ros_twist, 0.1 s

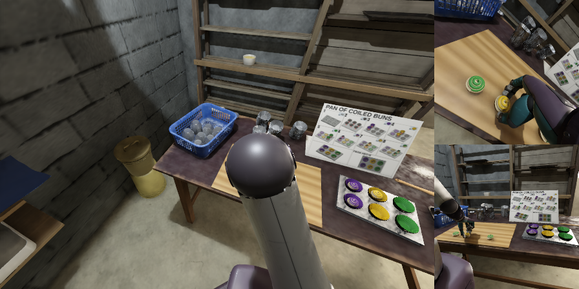R 481 163 33, 0 0 -100, 100 3 0, 38, tips 15 19 124, 23 72 126, 6 71 125, -10 40 63, -22 40 56. Camera 18 185 744, 66 26 -70, 36 -93 0

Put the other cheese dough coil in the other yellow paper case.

twist: {linear: {x: 0.000, y: 0.000, z: 0.000}, angular: {x: 0.00, y: 0.00, z: 0.00}}
gripper: {position: 0.023}
thumb: {thumb_x: 0.000, thumb_y: 0.000, thumb_z: 0.000}
index: {index_x: 0.000, index_y: 0.000, index_z: 0.000}
middle: {middle_x: 0.000, middle_y: 0.000, middle_z: 0.000}
ring: {ring_x: 0.000, ring_y: 0.000, ring_z: 0.000}
little: {little_x: 0.000, little_y: 0.000, little_z: 0.000}
